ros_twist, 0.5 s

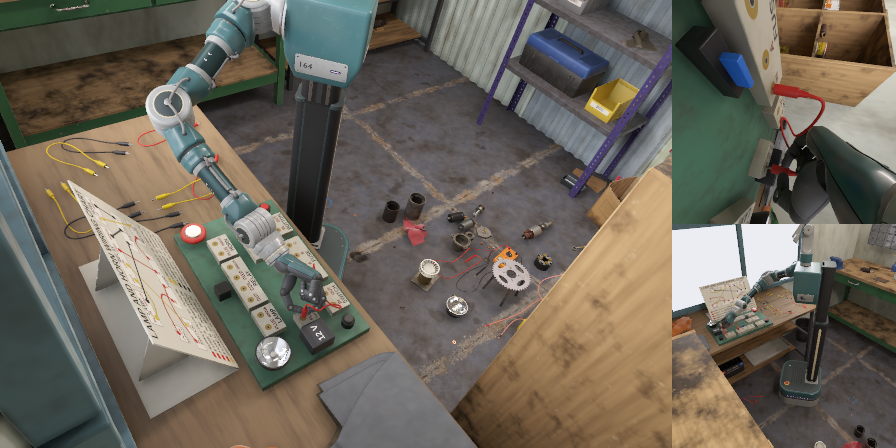R 634 132 845, 80 29 -53, -31 95 5, 1, tips 17 34 107, 19 55 108, 7 45 62, -10 43 56, -22 42 51. Base. Camera 1211 182 1791, -67 -3 -74, -19 97 14

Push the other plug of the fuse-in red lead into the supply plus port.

twist: {linear: {x: 0.000, y: -0.001, z: -0.002}, angular: {x: 0.00, y: 0.00, z: 0.00}}
gripper: {position: 0.000}
thumb: {thumb_x: 0.002, thumb_y: 0.008, thumb_z: -0.004}
index: {index_x: 0.002, index_y: -0.006, index_z: -0.004}
middle: {middle_x: 0.000, middle_y: 0.000, middle_z: 0.000}
ring: {ring_x: 0.000, ring_y: 0.000, ring_z: 0.000}
little: {little_x: 0.000, little_y: 0.000, little_z: 0.000}
cmd_vel: {linear: {x: 0.000, y: 0.000}, angular: {z: 0.000}}
